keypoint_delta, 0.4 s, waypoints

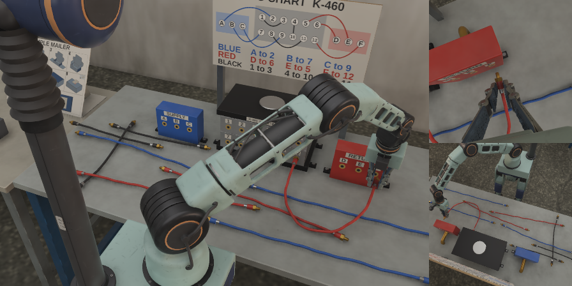R 498 848 916, 13 97 23, 88 -1 -47, 17. Base. Camera 1782, 0 61 80, 100 0 0

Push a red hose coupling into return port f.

R503508496498499499485500513
